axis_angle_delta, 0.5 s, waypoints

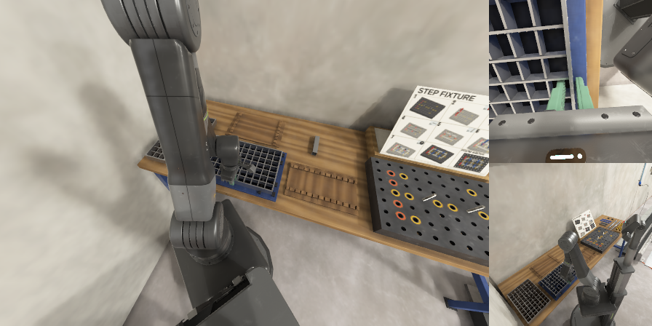R 230 -184 20, 0 0 -100, -64 76 0, 16. Base. Head -32 54. Camera -107 -39 659, 50 -30 -81, -52 -85 0

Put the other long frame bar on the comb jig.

position: 0.0 0.0 4.3
base: 0.0 0.0 0.0
